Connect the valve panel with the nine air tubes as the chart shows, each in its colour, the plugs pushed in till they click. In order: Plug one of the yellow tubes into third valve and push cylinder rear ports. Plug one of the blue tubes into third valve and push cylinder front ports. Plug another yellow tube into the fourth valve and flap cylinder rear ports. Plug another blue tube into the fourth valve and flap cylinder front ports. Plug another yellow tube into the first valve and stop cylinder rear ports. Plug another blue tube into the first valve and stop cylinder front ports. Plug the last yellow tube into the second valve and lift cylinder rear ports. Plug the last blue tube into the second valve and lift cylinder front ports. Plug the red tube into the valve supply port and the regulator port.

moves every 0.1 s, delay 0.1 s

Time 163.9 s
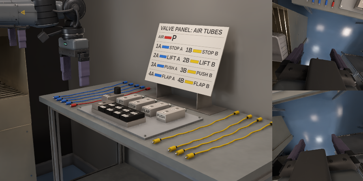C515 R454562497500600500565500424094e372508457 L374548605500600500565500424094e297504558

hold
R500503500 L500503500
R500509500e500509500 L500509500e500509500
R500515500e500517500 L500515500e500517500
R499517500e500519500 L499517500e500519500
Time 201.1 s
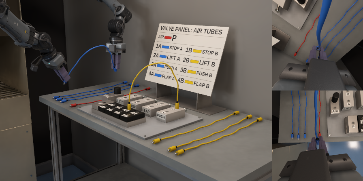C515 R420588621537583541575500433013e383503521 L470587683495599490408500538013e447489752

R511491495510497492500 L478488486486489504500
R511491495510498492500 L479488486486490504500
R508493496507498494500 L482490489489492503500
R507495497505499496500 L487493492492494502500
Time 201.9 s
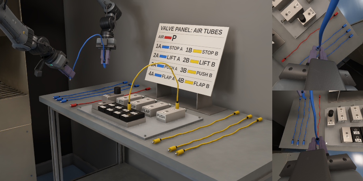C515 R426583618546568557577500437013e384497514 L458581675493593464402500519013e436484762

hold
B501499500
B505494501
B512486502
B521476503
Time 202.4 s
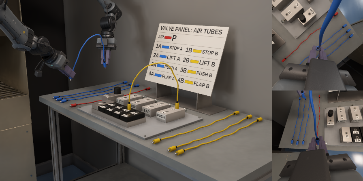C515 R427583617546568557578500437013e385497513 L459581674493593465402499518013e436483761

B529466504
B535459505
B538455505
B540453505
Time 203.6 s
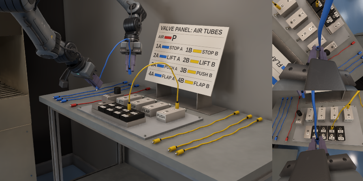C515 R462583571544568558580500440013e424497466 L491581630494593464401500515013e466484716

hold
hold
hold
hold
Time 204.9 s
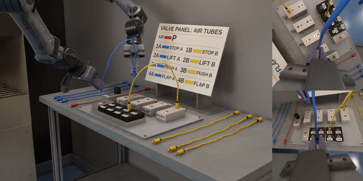C515 R465585569550562560577500436013e423497466 L498583619502591458400499495013e466490711

R513506491506505494500 L525510460494482499500
R514506491506505494500 L527512458494482498500
R514507491506505494500 L527514456495481497500
R513507491506505494500 L527515456495481497500
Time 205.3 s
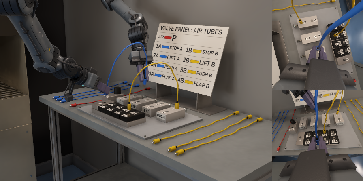C515 R471587565560551562572500430013e422499469 L509588601515586452405499468013e467501699

R511507494506505494500 L528516456495482497500e501524459
R509507497505505494500 L528517458495482496500e502521457
R506506499504504495500 L524514467496485496500e500516462
R502504501503502497500 L517511478498490497500
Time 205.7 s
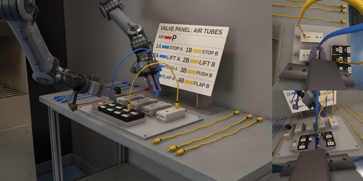C515 R476590563569540561566500425013e420504474 L521595582532582452418499443013e467512681

R501502502502501498500 L509506490499495498500
hold
L500500501
hold
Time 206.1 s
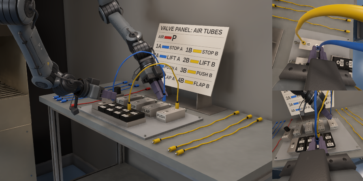C515 R477591563571535561565500424013e419506477 L526598576539580454424500435013e467515673

hold
hold
R506507505 L503505497
R511514509 L505509494500500501500
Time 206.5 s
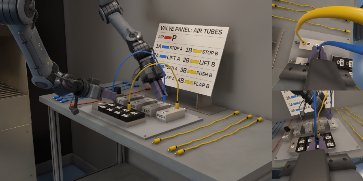C515 R477592563571536561565500424013e419506477 L526598576539580454424500436013e467515673

R514516511 L506510493
R512516510499501501500 L506509494
R509514507 L504508495501500500500
R505511504 L502507497
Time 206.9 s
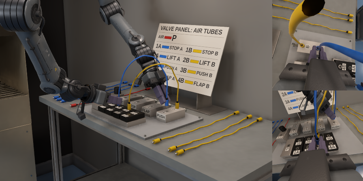C515 R483599568572536560564500423013e421510483 L529602573538580454424500436013e468516668

R502509501 L501506498
R500507501 L500505500
R499507500 L500506501
R499508499500500501500 L499508502
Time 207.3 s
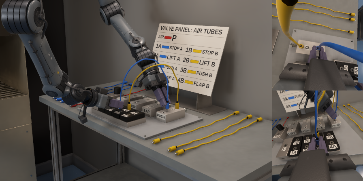C515 R483602568572536560564500423013e422513487 L529605572539580454424500436013e469516666

L499505501
L499503501
L499502501501500501500
hold
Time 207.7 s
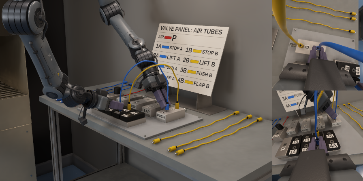C515 R483604568571536560564500423013e422513489 L529606572539580454424500436013e468516665

hold
R498505499499500501500 L498506502
R497508498498499502500 L497509503502500501500
R497510498 L497510503
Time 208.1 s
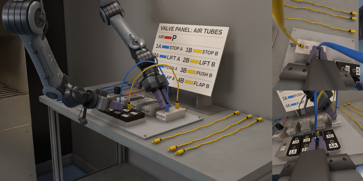C515 R483604568571536560564500423013e422513489 L529607572539580454424500436013e468516665

R496511498498500502500 L497512504
L497511504
hold
R498504499499500501500 L499504502
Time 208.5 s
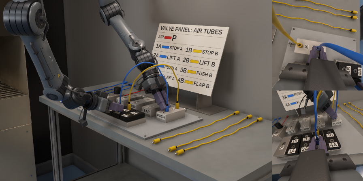C515 R483605568571536560565500424013e422514490 L529608572538580454423500436013e468516664

R499502499 L500501501501500500500
R499502500499500501500 L500501501500500500500
hold
hold
R500500500500500500500
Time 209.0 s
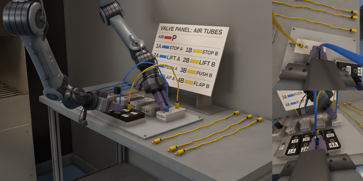C515 R483605568571536560565500424013e422514490 L529608572538580454423500436013e468517664

hold
hold
hold
R500500500500500500515 L500501501500500500515
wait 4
L501499499
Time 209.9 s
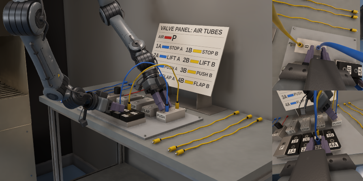C515 R483605568571536560565500424028e422514490 L529608573538580454423500436028e468517664

R497499498 L499495501
R490496492 L493487508
R482492486 L487477515
R477488482500500501500 L484467519500503500500
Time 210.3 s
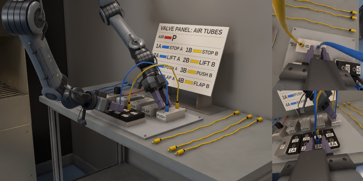C515 R482604567571536560565500424028e421513488 L528605574538580454423500436028e467516667

R479485483499500501500 L484460519499506499500
R486483487497500503500 L486456518498509499500
R490482494496500505500 L487455517498512499500e503480539
R491482499495500506500 L488454517498514499500e507477537
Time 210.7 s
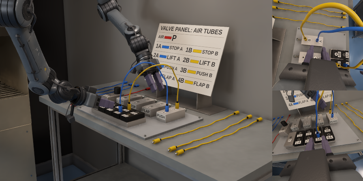C515 R473598560570540559565500424028e417506478 L521589582535579450418500442028e464511684

R488481504494500506500 L486456519498515499500e507475536
R481480510495500507500 L483460522498517500500
R477480515495500507500 L482464523498518500500
R475481517495501506500 L483465523498518500500
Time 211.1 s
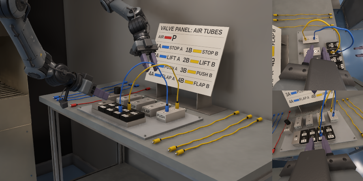C515 R467590561566551555564500424028e415500471 L514570591524577442408500462028e467501700

R474481517494501506500 L482466523498518500500
R474481517494500506500 L482466523498518500500
R477482516495500506500 L484469521498517501500
R481486513497500505500e493501504 L488475517498513501500
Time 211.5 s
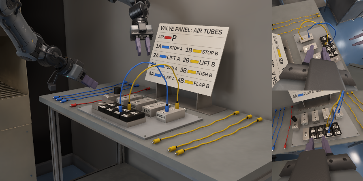C515 R456581569560562550564500423028e410498470 L506555601509576435401500487028e468488712

R488491508498500503500 L492484511499509500500
R495496503 L495493505
hold
hold
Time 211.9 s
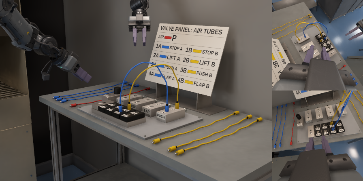C515 R450577572557567548564500423028e408498472 L502547606499575434400500501028e468481717

hold
B501499500
B505495500
B511489499
B518483499
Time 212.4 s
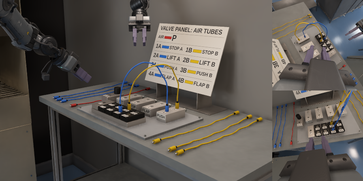C515 R450577572557567548564500423028e408498471 L503547606499575434400500501028e469481716

B524477498
B529471498
L501500499 B534465498
B539461498
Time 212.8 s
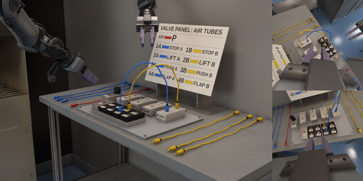C515 R460577561557567547564500423028e417498461 L512547595499575434400500502028e479481706

B543458497
B546455497
B547453497
B548452497
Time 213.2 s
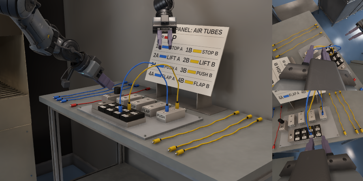C515 R477577542558567547563500422028e433498441 L530547575498575434400500502028e497481686

B548452497
B548452497
B547454497
B544456497
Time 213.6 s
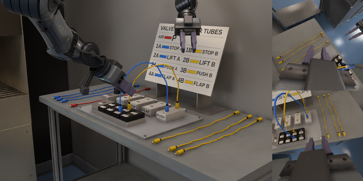C515 R496577518558567546562500422028e452498419 L550547551498575434400500503028e518481662

B541459497
B537463498
B532468498
B527474498
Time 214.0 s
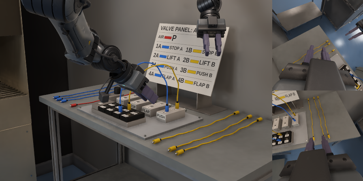C515 R513577498559567546562500421028e467498399 L566547530497575434400500504028e536481642

B521480499
B515485499
B509491499
hold
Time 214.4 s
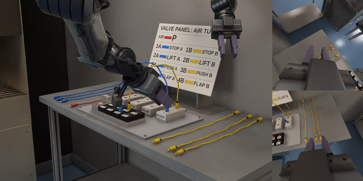C515 R522577488559567546561500421028e476498389 L575547520497575434400500505028e545481632

hold
hold
hold
hold
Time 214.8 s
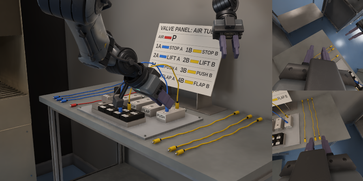C515 R522577487559567546561500421028e476498388 L576547519497575434400500505028e546481631

hold
R502503502498500503500 L505509505504503500500
R504506503496500506500 L511520511508506499500
R507509504494499507500 L516528516511509498500
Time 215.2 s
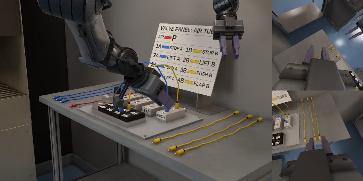C515 R522577487557568545561500421028e476499388 L576549520496576436400500507028e547481630

R507511505492499509500 L517534520514511498500
R509512506492500510500 L519536521515511498500
R508512506492500511500 L519536521515511497500
R507513506492499511500 L518537521515511496500
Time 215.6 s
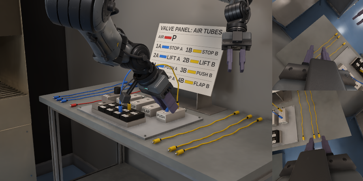C515 R526582489548579537562500421028e479503392 L584563528489587452402500521028e555485623

R508513505492499510500 L518537521514511495500
R507513505492500510500 L518536521514511495500
R507512506492500510500 L518536521514511494500
R507512506492499510500 L517534520514511493500
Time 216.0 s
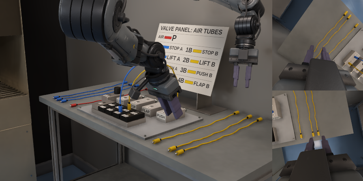C515 R529588492534590527562500422028e482509399 L592579537489596474407500538028e562489614

R507512505492499510500 L516531520514510492500
R506511505492500510500 L516527518515509491500
R506510505493500510500 L514523517515508491500
R505511504493499509500 L512518515514508490500
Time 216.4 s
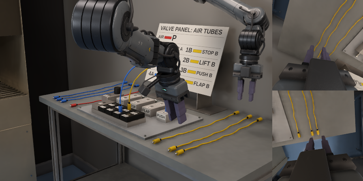C515 R532593494520597516563500422028e486514408 L599593546498600496415500552028e566491606

R504511503493499509500 L511515514514507490500
R504510504493500509500 L511512513514506489500
R505510504493500509500 L511509511514506489500
R505510504493500509500 L510508511514505489500
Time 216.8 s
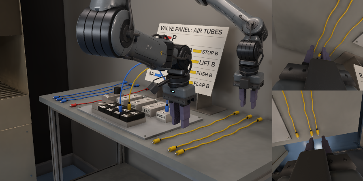C515 R534598496507600506563500422028e486518419 L605600552513598517421500561028e568494600

R504510503493500509500 L510507511514505488500
R504510503493499508500 L509507511514505487500
R504510503492499508500 L509506511513505487500
R504510503492500509500 L510506511513505488500
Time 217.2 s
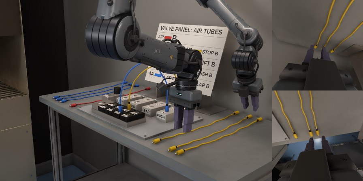C515 R536602497493600495564500423028e489521430 L609603557532588535426500567028e569496595

R504510503493500509500 L510507512513505488500
R503510503493500509500 L510507512512505487500
R503510503493500509500 L510506511511505487500
R503508503494500507500 L508504510509505489500
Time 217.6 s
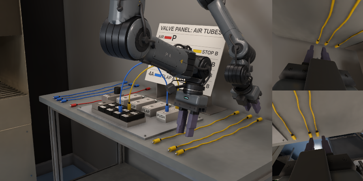C515 R537607499480597483564500423028e496523441 L614606562550572548431500573028e571497588

R502505501496500505500 L505503506507503492500
R501502500 L502502503504501496500
hold
L500500501
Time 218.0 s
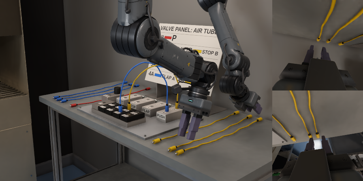C515 R538609499472593478564500423028e500523448 L616608565560560552435500576028e571499581

hold
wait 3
L499500500
hold
hold
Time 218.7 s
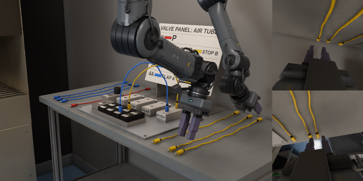C515 R538609499473594478564500423028e500523448 L616608565560560552435500576028e571499582

hold
R496510498499499500500 L507510507500501500500
R492519495 L513519513
R492522495 L514521513
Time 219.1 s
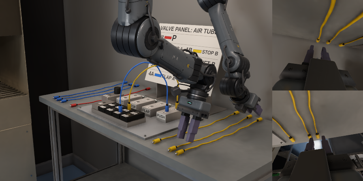C515 R537612499473593476564500424028e500523448 L618611568561560552435500576028e571499580

R493520496 L512520510
R495516497 L508516507
R497511498 L505511504
R499506499
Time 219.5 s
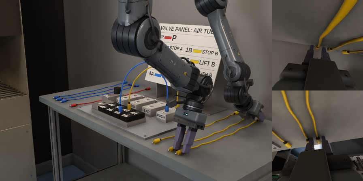C515 R534620497473593476564500424028e500523450 L623619572561560552435500576028e569503573

L500501501
L500501501
R500501499500500500472 L500501501500501500472
hold
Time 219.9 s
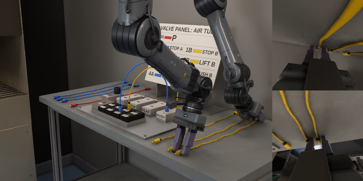C515 R534621497473593477564500424028e500523450 L623619572561560552436500576028e568504572

L500501501500500500500
hold
hold
hold
